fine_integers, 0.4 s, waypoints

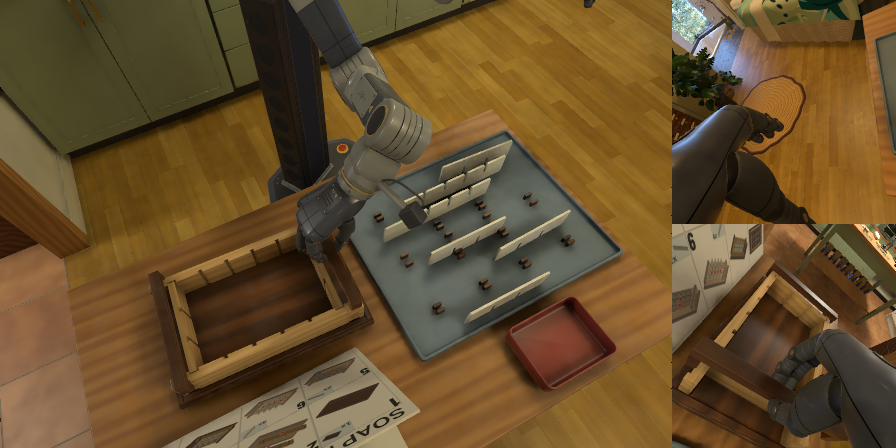R 387 -515 132, -2 -2 -100, -53 -85 2, 13, tips 15 32 124, 24 59 125, 6 59 125, -10 43 56, -22 41 51. L 492 113 266, 0 0 -100, -100 0 0, 96, tips 15 12 123, 21 -106 124, 4 -106 125, -13 -107 122, -28 -104 102. Base. Camera 603 -761 759, -32 40 -86, 83 55 -5
38678,-51521,13243,29970,-8622,-156,1266,1464,3157,12382,2381,5898,12518,584,5948,12516,-995,4308,5573,-2173,4113,5061,49244,11261,26618,22212,-22215,-37,9600,1504,1199,12309,2111,-10566,12423,401,-10620,12530,-1255,-10690,12154,-2815,-10437,10222,0,0,0

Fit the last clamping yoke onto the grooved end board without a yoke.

38625,-51579,12606,29893,-8742,-157,10,1662,5046,11715,2168,4972,12242,542,4999,12106,-1027,4250,5596,-2131,4115,5055,49284,11297,26597,22216,-22217,-22,9600,1501,1198,12309,2112,-10567,12423,401,-10620,12530,-1257,-10690,12154,-2817,-10436,10223,-25,3,0
